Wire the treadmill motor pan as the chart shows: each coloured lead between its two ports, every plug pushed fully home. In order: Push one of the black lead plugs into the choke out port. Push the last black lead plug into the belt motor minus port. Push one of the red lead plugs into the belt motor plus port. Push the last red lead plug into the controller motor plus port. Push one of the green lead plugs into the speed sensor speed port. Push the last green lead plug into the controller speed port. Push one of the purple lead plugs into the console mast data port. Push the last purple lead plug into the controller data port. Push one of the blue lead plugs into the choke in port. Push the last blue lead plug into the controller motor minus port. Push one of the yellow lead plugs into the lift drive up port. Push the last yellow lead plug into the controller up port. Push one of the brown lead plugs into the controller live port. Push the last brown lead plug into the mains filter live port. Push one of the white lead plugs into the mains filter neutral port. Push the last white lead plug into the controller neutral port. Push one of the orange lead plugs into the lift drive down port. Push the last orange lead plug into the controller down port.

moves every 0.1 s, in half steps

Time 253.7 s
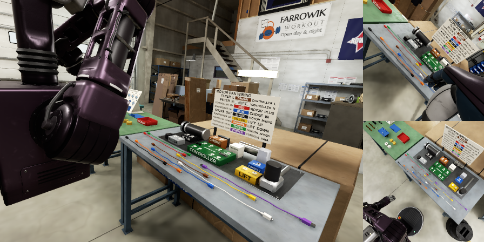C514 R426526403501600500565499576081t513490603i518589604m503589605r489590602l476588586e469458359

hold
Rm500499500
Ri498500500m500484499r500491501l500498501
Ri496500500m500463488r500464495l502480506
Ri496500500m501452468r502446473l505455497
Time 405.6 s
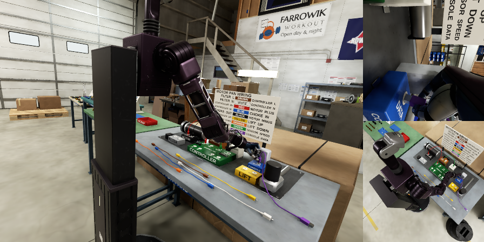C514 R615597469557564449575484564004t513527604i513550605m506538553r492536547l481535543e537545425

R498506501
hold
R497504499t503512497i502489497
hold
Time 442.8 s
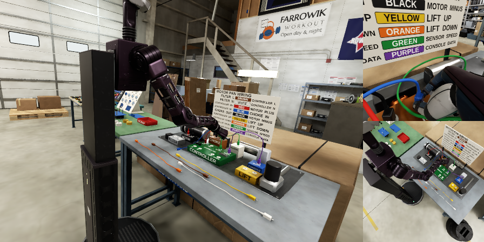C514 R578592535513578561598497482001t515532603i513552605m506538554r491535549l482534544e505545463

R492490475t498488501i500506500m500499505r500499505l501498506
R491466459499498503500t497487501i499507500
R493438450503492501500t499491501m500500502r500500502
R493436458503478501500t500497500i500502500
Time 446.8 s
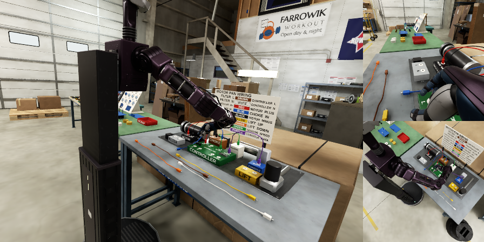C514 R534578499437577488480499598015t513520604i513559605m505536562r491534555l482532550e528524432

R499500503 B498488569
B498487573
B498487574
B498488571
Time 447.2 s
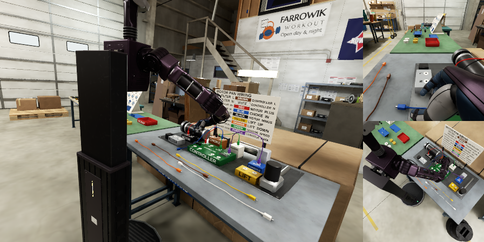C514 R529578517441577475460499591015t513520604i513559605m505536562r491534555l482532550e536524451

B498489564
B498491555
B499493544
B499495530
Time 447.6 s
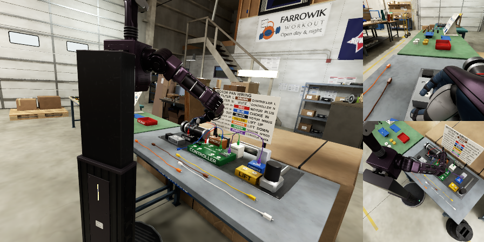C514 R522578529446577466446499584015t513520604i513559605m505536562r491534555l482532550e540524466

B499497515
hold
hold
hold
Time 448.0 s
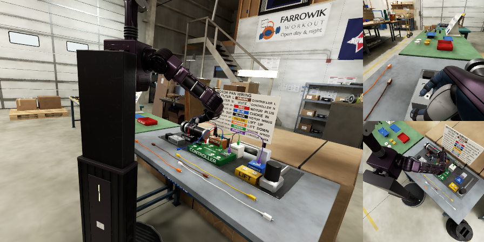C514 R521578530446577466445499584015t513520604i513559605m505536562r491534555l482532550e540524468

hold
R479524488500498500500e500500494
R461552475499496498500e495508489
R446570462499496498500e486522483
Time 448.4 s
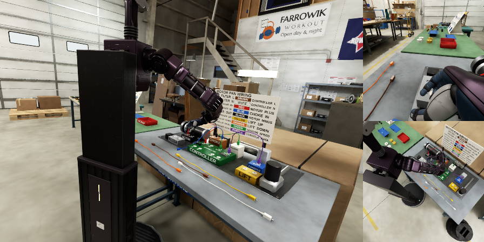C514 R517584527447577464444499583015t513520604i513559605m505536562r491534555l482532550e540524467

R443578457499494498500e479532481
R448586462500494500500
R459590471500494500500
R474582483
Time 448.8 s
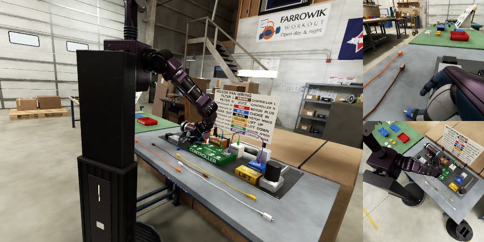C514 R508602520448577462440500580015t513520604i513559605m505536562r491534555l482532550e534532466

R482568489
R489548493
R492532494
R495516497
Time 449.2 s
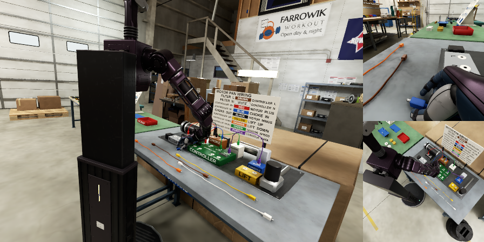C514 R506611519448577462440500580015t513520604i513559605m505536562r491534555l482532550e529537469

hold
hold
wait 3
R499500503
hold
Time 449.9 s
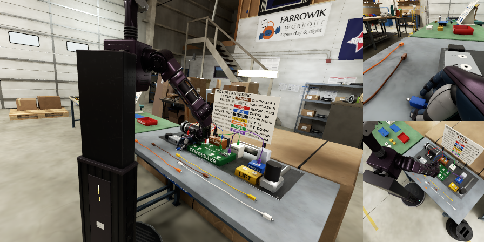C514 R506611519449577462440500580015t513520605i513559605m505536562r491534555l482532550e528538469

hold
hold
Rt499505500i499496500
R498502501
Rt499505500i500496500
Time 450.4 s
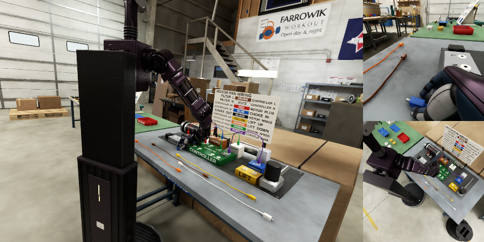C514 R506611519449577462440500580011t513523605i513557605m505536562r491534555l482532550e528538470

R499502498t499505500i500495500
R499502498t499505500i500495500
Rt499505500i500495500
Rt499505500i501494500
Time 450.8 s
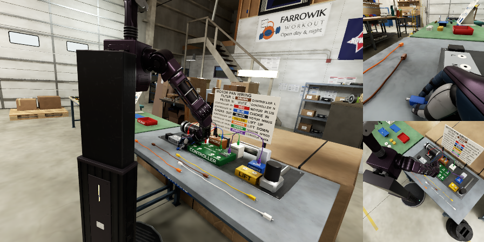C514 R506611519449577462440499580004t514528605i513552606m505536562r491534555l482532550e528538470

Rt499506500i501494500
Rt499503499i500498499
Rt500508497i501493497m500500499
Rt500513495i502488495m500500497r500500498l500500498
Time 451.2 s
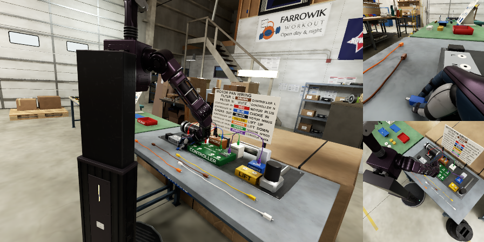C514 R506611519449577462440500580002t514529605i513551605m505537562r491534555l482532550e528538470

Rt500516494i502485495l501500498
Ri502486495m500500497r500500498
R498498501m500500497r500500498l501501498
R500480500503500497500t500514495r500500498
